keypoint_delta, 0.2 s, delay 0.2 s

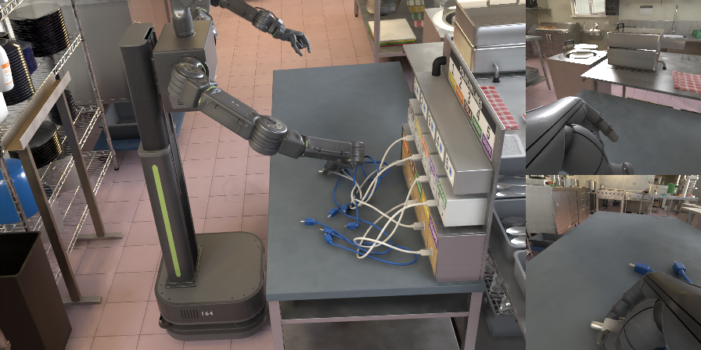R 109 1163 1754, -56 81 16, 27 0 96, 4, tips 12 27 104, 13 50 106, 6 37 54, -8 34 50, -18 34 44. L 80 950 2283, 41 76 -50, -78 0 -63, 17, tips 13 -19 104, 13 -60 105, 5 -37 62, -8 -34 56, -18 -33 50. Base. Camera 1178, -5 55 83, 100 9 0

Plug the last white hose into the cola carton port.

R500501500501499504499499495t503520493i504479491m500501498r500501498l500501498 L500500500500500500500500500t500500500i500501500m500500500r500500500l500500501 B500500500
